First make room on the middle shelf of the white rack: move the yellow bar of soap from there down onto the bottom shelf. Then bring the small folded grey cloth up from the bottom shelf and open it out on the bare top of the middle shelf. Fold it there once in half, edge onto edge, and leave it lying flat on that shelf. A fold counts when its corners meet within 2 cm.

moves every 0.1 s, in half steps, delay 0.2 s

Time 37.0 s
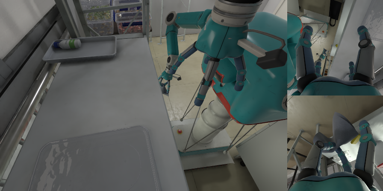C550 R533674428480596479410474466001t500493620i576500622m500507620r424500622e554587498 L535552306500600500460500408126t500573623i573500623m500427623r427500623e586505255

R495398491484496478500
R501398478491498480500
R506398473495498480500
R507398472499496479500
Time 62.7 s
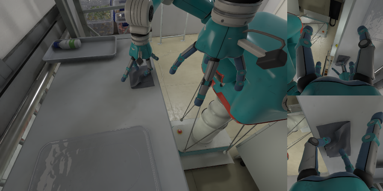C550 R499587358500600500435500576036t500475623i594500610m500524623r405500610e527532425 L535552306500600500460500408126t500573623i573500623m500427623r427500623e586505255

R512504517500532500500i502500498e506486519
R512504517500532500500
R512502517500532500500
R511502515500528500500
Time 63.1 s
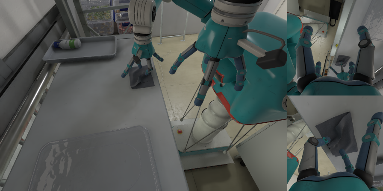C550 R501588361500600500452500588036t500475623i594500611m500525623r405500610e528530429 L535552306500600500460500408126t500573623i573500623m500427623r427500623e586505255

R509502514500524500500i502500498
R508500510500518500500
R506498506500512500500
R503498503500508500500i502500498
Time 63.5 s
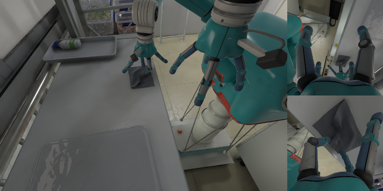C550 R503589364500600501471499596036t500475623i593500611m500525623r405500610e528529432 L535552306500600500460500408126t500573623i573500623m500427623r427500623e586505255

hold
hold
R503514501i502500498
R503532501i504500496
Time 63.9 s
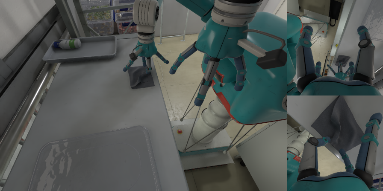C550 R503589365500600500476500597036t500475623i592500612m500525623r405500610e528528432 L535552306500600500460500408126t500573623i573500623m500427623r427500623e586505255

R501534502
R501526502
R503514501
hold
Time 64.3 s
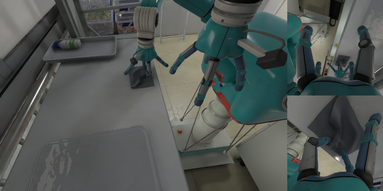C550 R503596365500600500476500597036t500475623i592500612m500525623r405500610e527531433 L535552306500600500460500408126t500573623i573500623m500427623r427500623e586505255

hold
Rt500501500m500499500r499500499
Rt500506498i503500497m500491497
Rt500511495i501500499m500484493r502500502
Rt500513494i498500502m500481491r505500504
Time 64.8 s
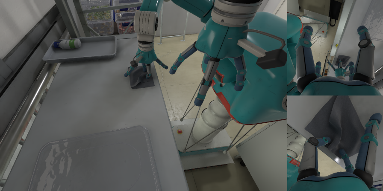C550 R503597365500600501476500597028t500479622i592500612m500520622r406500610e526532433 L535552306500600500460500408126t500573623i573500623m500427623r427500623e586505255

Rt500510496i496500503m500485493r506500505
Rt500507498i496500503m500490496r506500505
Rt500505499i496500503r505500504
Ri496500502m500497500
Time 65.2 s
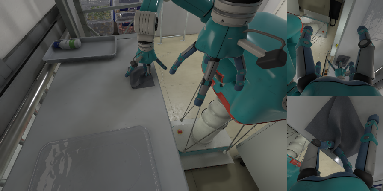C550 R503597365500600501476500597001t500490617i588500615m500504615r411500615e526532433 L535552306500600500460500408126t500573623i573500623m500427623r427500623e586505255

Rt500504499i498500501m500496499
Rt500504500i498500501m500497501r502500501
Ri495500503m500498501
Rt500503500m500500502
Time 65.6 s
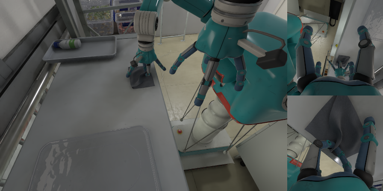C550 R503597365500600501476500597000t500490619i584500618m500503616r415500618e527532433 L535552306500600500460500408126t500573623i573500623m500427623r427500623e586505255

Rt500503500m500500502
Rt500502500i499500500m500502502r495500497
Ri502500498m500499501r493500495
Rt500507496i502500499m500493496
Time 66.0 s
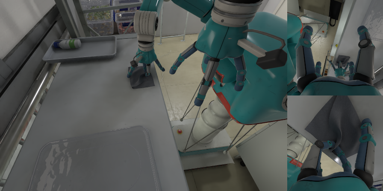C550 R503597365500600500476500597001t500491621i580500620m500505619r418500619e527532433 L535552306500600500460500408126t500573623i573500623m500427623r427500623e586505255

Rt500511493i499500500m500486491r497500498
Rt500512493i497500502m500485490r498500499
Rr499500499
Ri497500502
Ri498500501
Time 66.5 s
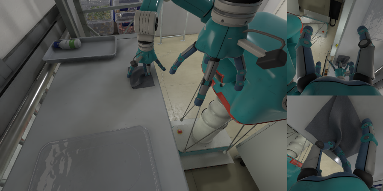C550 R503597365500600501476500597000t500492621i579500620m500505619r415500618e527532433 L535552306500600500460500408126t500573623i573500623m500427623r427500623e586505255

Ri499500500r503500502
Rr504500502
Ri499500500
Ri498500501
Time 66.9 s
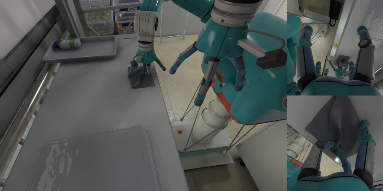C550 R503597365500600501476500597000t500492621i577500621m500505619r419500620e527532433 L535552306500600500460500408126t500573623i573500623m500427623r427500623e586505255

Rr503500502
Rr504500502
R500496500r503500501
R498486501r501500500
R496476499r501500500
R489468498r502500501
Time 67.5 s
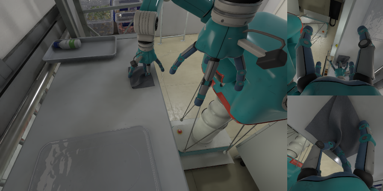C550 R503597365500600501476499597000t500492621i575500622m500505619r423500621e527531433 L535552306500600500460500408126t500573623i573500623m500427623r427500623e586505255

R482466498
R480466496e507488489
R480466496
R482468496
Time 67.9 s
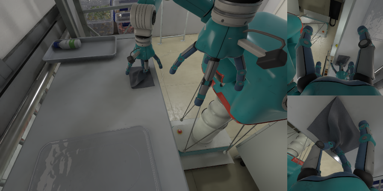C550 R500590365500600500475500597000t500492621i575500622m500505619r424500622e528530431 L535552306500600500460500408126t500573623i573500623m500427623r427500623e586505255

R484472497
R491482499
hold
hold
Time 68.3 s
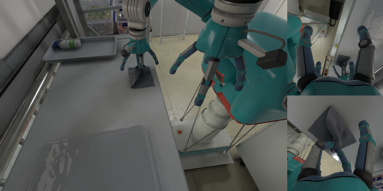C550 R495585364500600500475500597000t500492621i575500622m500505619r425500622e528529428 L535552306500600500460500408126t500573623i573500623m500427623r427500623e586505255

hold
hold
R478490499495500504500
R456484496491500505500
R446486495490500508500
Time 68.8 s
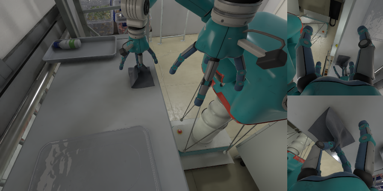C550 R495584364500600500475500597000t500492621i575500622m500505619r425500622e528529428 L535552306500600500460500408126t500573623i573500623m500427623r427500623e586505255

R445490493490500508500
R447498493490500508500
R447506495490500508500
R447512495490500508500
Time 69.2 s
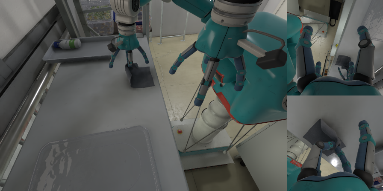C550 R483582362495600492475506597000t500492621i575500622m500505619r425500622e526533426 L535552306500600500460500408126t500573623i573500623m500427623r427500623e586505255

R451518493492500507500
R456522496494500506500
R463524496496500506500
R467524496
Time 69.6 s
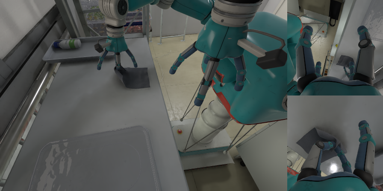C550 R470587361490598485475512596000t500492621i575500622m500504619r425500622e524539423 L535552306500600500460500408126t500573623i573500623m500427623r427500623e586505255

R473520496497500503500
R484512497
hold
hold
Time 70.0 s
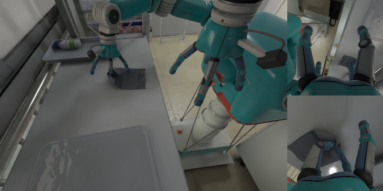C550 R464591360488598483475513596000t500492621i575500622m500504619r425500622e523544419 L535552306500600500460500408126t500573623i573500623m500427623r427500623e586505255

hold
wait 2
R503494501
hold
hold
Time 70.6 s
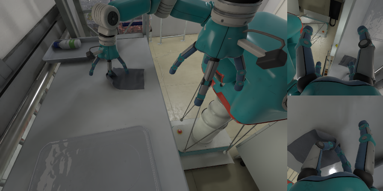C550 R464591360488598483475514596000t500492621i575500622m500504619r425500622e523544419 L535552306500600500460500408126t500573623i573500623m500427623r427500623e586505255

hold
L494506515501500504500t500498500i498500500m500502500r502500500
L486512528503498508500t500490500i490500500m500510500r510500500
L484516533503498508500t500488500i488500500m500512500r512500500
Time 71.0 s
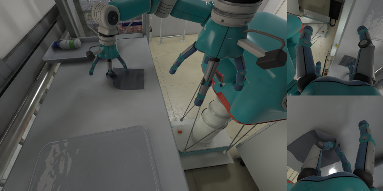C550 R464591360488598483475513596000t500492621i575500622m500504619r425500622e523544419 L534552307499600501460500408126t500572623i572500623m500428623r428500623e585505256

L486516532503498508500t500490500i489500500m500511500r511500500
L486516532503498508500t500493500i489500500m500511500r511500500
L484516533503496509500t500494500i489500500m500511500r511500500
L484516533503498509500t500495500i489500500m500511500r511500500
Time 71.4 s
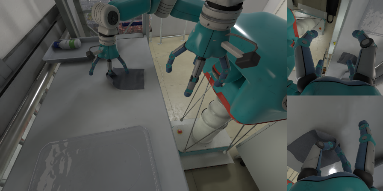C550 R464591360488598483475513596000t500492621i575500622m500504619r425500622e523544419 L530556314493600502462500408103t500559624i558500624m500442624r442500624e582504259

L486516532503498508500t500494500i489500500m500511500r511500500
L486516532503498508500t500493500i489500500m500511500r511500500
L484514533503498509500t500492500i488500500m500512500r512500500
L486514532503498509500t500492500i488500500m500512500r512500500
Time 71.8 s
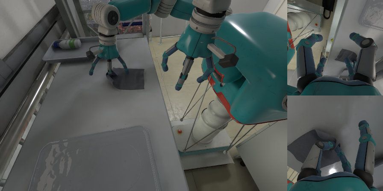C550 R464591360488598483475514596000t500492621i575500622m500504619r425500622e523544419 L525561322486599504464499407079t500550624i543500624m500457624r457500624e579503264

L486516532503498508500t500492500i488500500m500512500r512500500
L484516533503498508500t500490500i487500500m500513500r513500500
L484516533503498509500t500488500i487500500m500513500r513500500
L484516533503498509500t500487499i487500499m500513499r513500499
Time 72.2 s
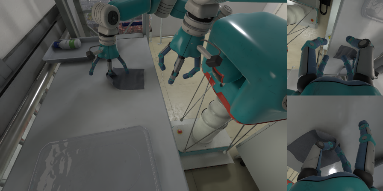C550 R464591360488598483475514596000t500492621i575500622m500504619r425500622e523544419 L522564329481598506465499406057t500541624i530500624m500470624r470500624e575503269

L486516532503498508500t500487499i486500499m500514499r514500499
L483516531503498508500t500487500i488500500m500512500r512500500
L483516531503498508500t500488500i495500500m500505500r505500500e491496530
Re501494496 L483518531503498508500t500488500i495500500m500505500r505500500
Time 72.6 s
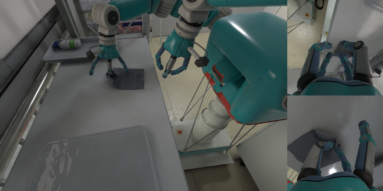C550 R464591360488598483475514596000t500492621i575500622m500504619r425500622e523544419 L517569336475596507466498406026t500524623i515500624m500485624r485500624e572502274

L484518529503498508500t500496499i494500498m500506498r506500498
R502496499 L483518525503498508500t500490494i480500489m500520489r520500489
L484518522503498508500t500497500i498500499m500502499r502500499
L486518522502498506500t500491496i489500493m500512493r511500493
